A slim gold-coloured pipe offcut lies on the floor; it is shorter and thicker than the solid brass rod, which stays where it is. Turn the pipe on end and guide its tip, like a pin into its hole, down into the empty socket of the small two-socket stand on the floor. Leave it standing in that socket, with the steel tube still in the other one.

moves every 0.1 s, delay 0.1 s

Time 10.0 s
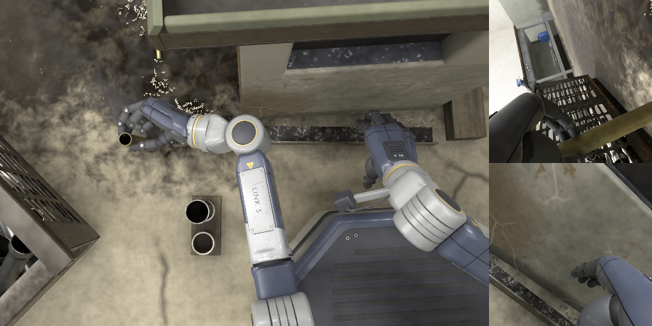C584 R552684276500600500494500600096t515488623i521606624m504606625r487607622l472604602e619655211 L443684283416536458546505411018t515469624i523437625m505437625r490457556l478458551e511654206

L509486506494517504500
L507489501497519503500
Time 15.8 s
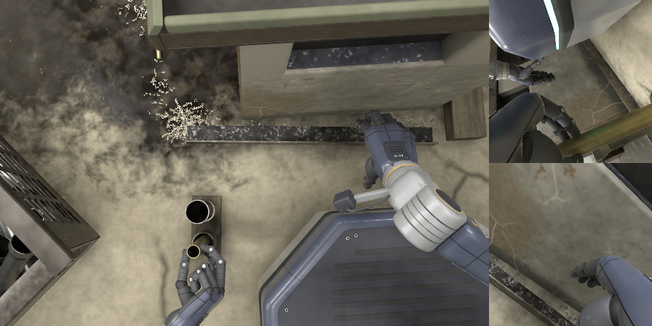C584 R552684276500600500494500600096t515488623i521606624m504606625r487607622l472604602e619655211 L473689228477534591403501476018t513469624i522437625m504436625r490457556l478458551e515629147

hold
Lt502479493i499512496m501510496
L500500499t501500500i500501500m500501500
Lt500501500i500498500m500499500
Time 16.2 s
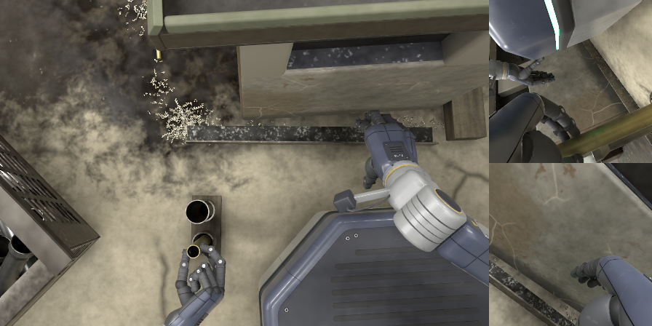C584 R552684276500600500494500600096t515488623i521606624m504606625r487607622l472604602e619655211 L473689228477534591403501476018t513470624i522437625m505436625r490457556l478458551e515629147

L500500500t500502500i500497500m499497500
Lt500502500i500496500m500496500
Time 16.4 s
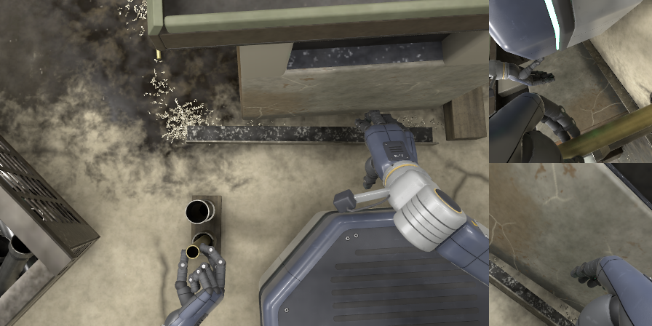C584 R552684276500600500494500600096t515488623i521606624m504606625r487607622l472604602e619655211 L473689228477534591403500476021t513472624i522436626m505436625r490457556l478458551e515629147

Lt501508500i500492500m500492500r500501502l500501501
Lt501515500i500485500m501485500r500500504l500500503
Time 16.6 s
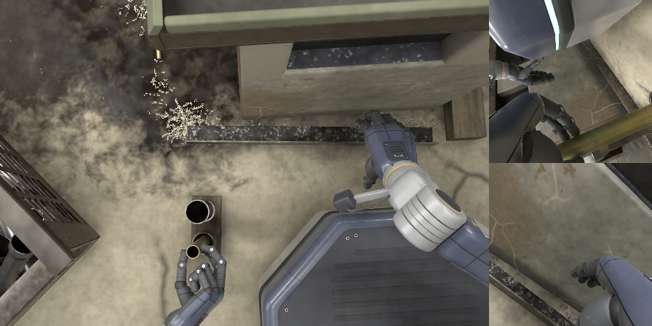C584 R552684276500600500494500600096t515488623i521606624m504606625r487607622l472604602e619655211 L473689228477535591403500476024t513473624i522434625m504433625r490457556l478458551e515629147

L501499499t502513500i501488500m501489500r500501504l500501503
L501498497t501508500r500503504l501502506
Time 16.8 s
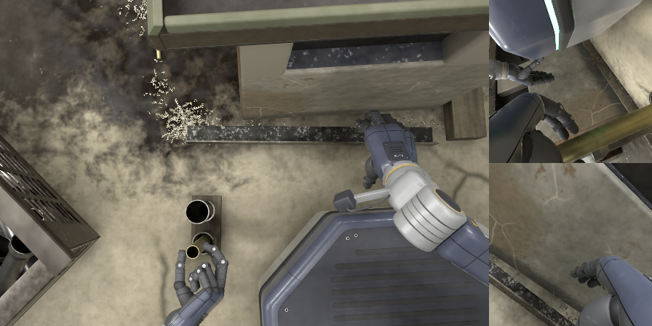C584 R552684276500600500494500600096t515488623i521606624m504606625r487607622l472604602e619655211 L473689228477535591403500476038t513479624i522427626m505427625r490457558l478459552e515629147

L502496494t501502500m501498500r500503504
L503492487r500501504l500500503
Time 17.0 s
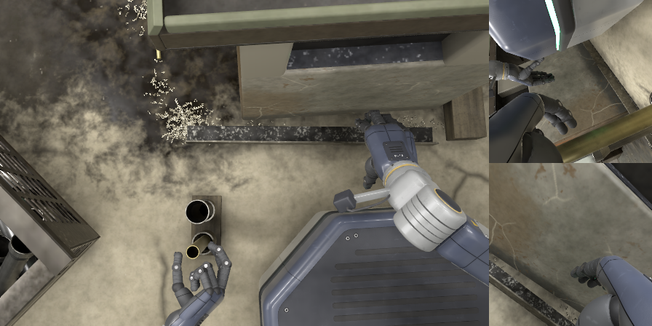C584 R552684276500600500494500600096t515488623i521606624m504606625r487607622l472604602e619655211 L474688228477535591403500476051t514487624i523420626m505420625r490458560l478460555e515629147

L505488480r500499503l500500502
L506484474r500500502
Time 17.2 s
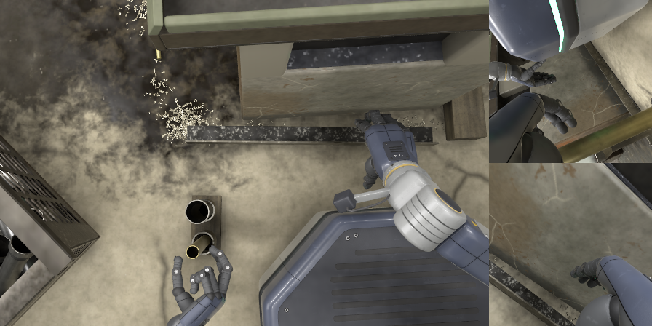C584 R552684276500600500494500600096t515488623i521606624m504606625r487607622l472604602e619655211 L474687225477535591403500476052t515487624i523420626m506420625r490460563l478461558e517627146

L507483471r500500502
L507483471e514485492
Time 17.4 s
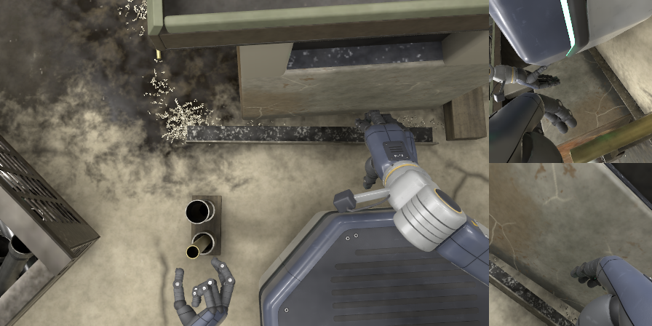C584 R552684276500600500494500600096t515488623i521606624m504606625r487607622l472604602e619655211 L475684220477535591403500476052t515487624i523420626m506419625r490459565l478460559e519624143

L507484473l501500501
L505488479
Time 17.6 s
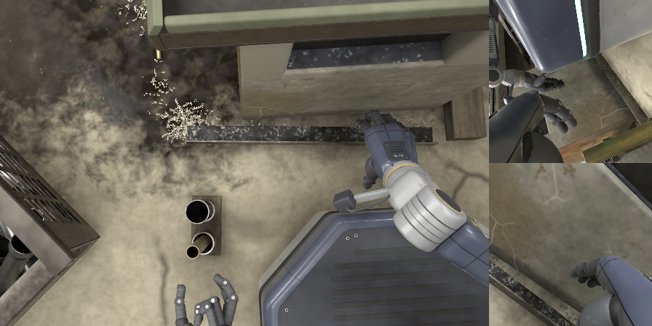C584 R552684276500600500494500600096t515488623i521606624m504606625r487607622l472604602e619655211 L477680213477535591403500476052t515487624i523420626m506419625r490460566l478461559e522620141

L504492486
L502495493
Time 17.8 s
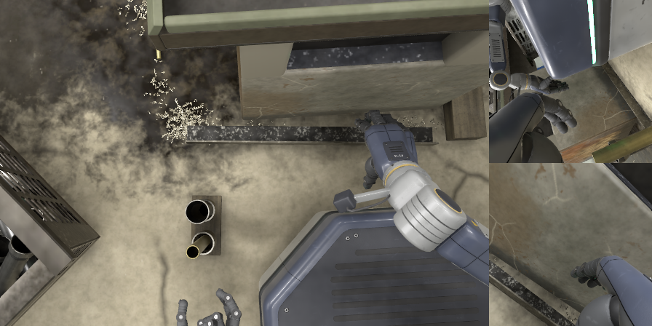C584 R552684276500600500494500600096t515488623i521606624m504606625r487607622l472604602e619654211 L478677208477535591403500476052t515487624i523420626m506419625r490460566l479461560e525617139

hold
L500500500
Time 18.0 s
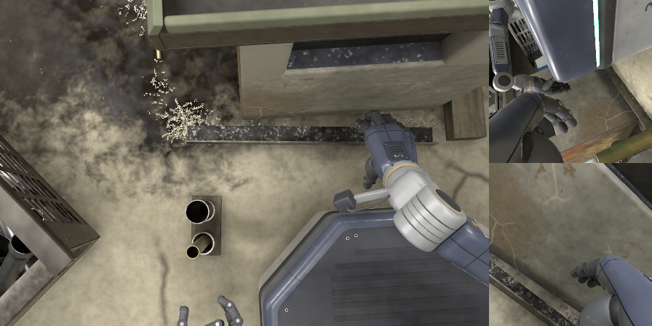C584 R552684276500600500494500600096t515488623i521606624m504606625r487607622l472604602e619654211 L479676206477535591403500476052t515487624i523420626m506419625r490460566l479461560e525616139

hold
hold
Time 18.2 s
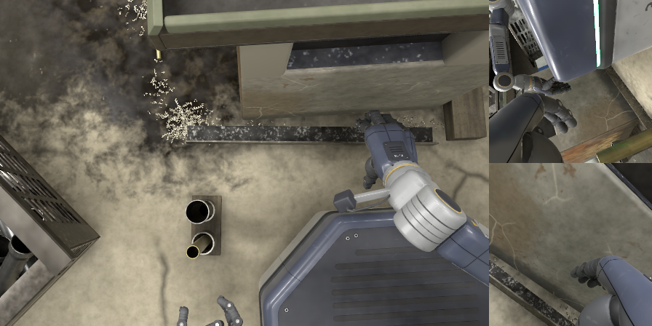C584 R552684276500600500494500600096t515488623i521606624m504606625r487607622l472604602e619654211 L479676206477535591403500476052t515487624i523420626m506419625r490460566l479461560e525616139

hold
hold
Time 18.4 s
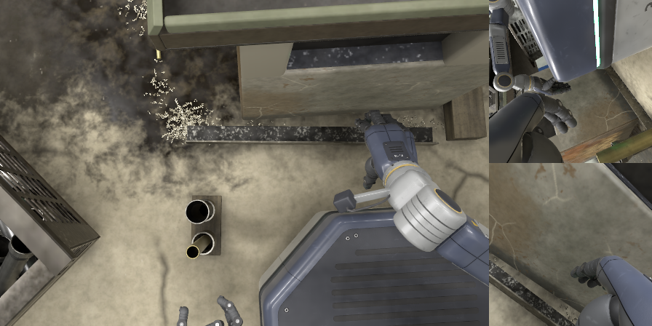C584 R552684276500600500494500600096t515488623i521606624m504606625r487607622l472604602e619654211 L479676206477535591403500476052t515487624i523420626m506419625r490460566l479461560e525616139

hold
hold
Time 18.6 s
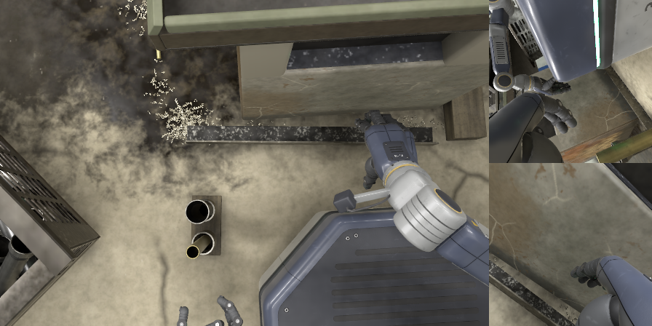C584 R552684276500600500494500600096t515488623i521606624m504606625r487607622l472604602e619654211 L479676206477535591403500476052t515487624i523420626m506419625r490460566l479461560e525616139

hold
hold
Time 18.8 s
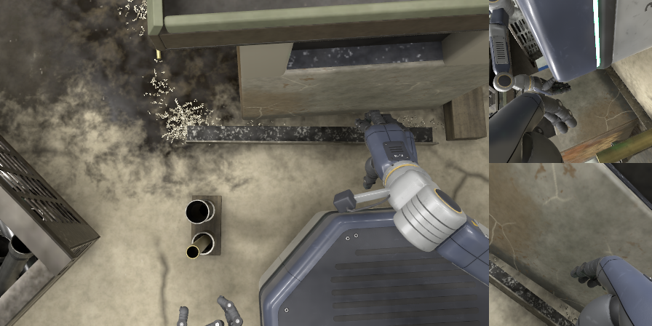C584 R552684276500600500494500600096t515488623i521606624m504606625r487607622l472604602e619654211 L479676206477535591403500476052t515487624i523420626m506419625r490460566l479461560e525616139

done
